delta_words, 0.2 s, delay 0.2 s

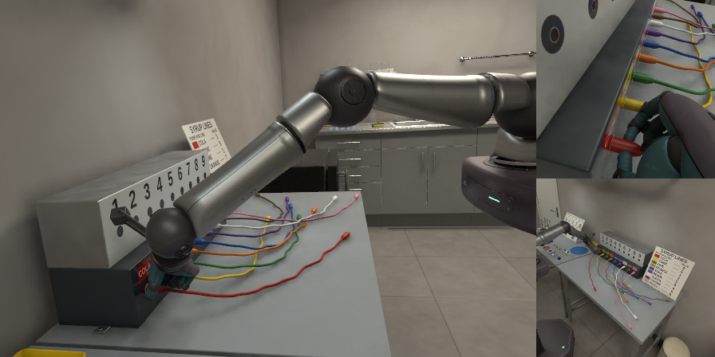R -248 372 715, -48 87 12, 24 0 97, 3, tips 16 34 106, 18 58 107, 7 45 63, -10 43 56, -22 41 51. Base. Camera 416, -1 21 98, 100 7 0

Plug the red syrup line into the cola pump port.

R right 0 tipaway 0 open 7t500494501i500506500m500500500r500499500l500500500
